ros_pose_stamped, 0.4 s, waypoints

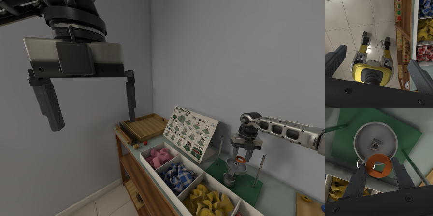R 436 -534 992, 0 0 -100, -52 -85 0, 44. L 340 32 1316, 0 0 -100, 0 -100 0, 110. Base. Camera 129 -28 1393, 91 -28 -30, -29 -96 0
right_pose: {position: {x: 0.4362, y: -0.5339, z: 0.9925}, orientation: {x: 0.963, y: -0.271, z: 0.000, w: 0.001}}
right_gripper: {position: 0.0443}
left_pose: {position: {x: 0.3401, y: 0.0320, z: 1.3155}, orientation: {x: -1.000, y: 0.000, z: 0.000, w: 0.000}}
left_gripper: {position: 0.1100}
base: {forward: 0.0000, left: 0.0000, turn_left: 0.000}

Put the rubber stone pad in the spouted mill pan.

right_pose: {position: {x: 0.4531, y: -0.5385, z: 0.9683}, orientation: {x: 0.963, y: -0.264, z: -0.008, w: 0.044}}
right_gripper: {position: 0.0345}
left_pose: {position: {x: 0.3401, y: 0.0317, z: 1.3155}, orientation: {x: -1.000, y: 0.000, z: 0.000, w: 0.000}}
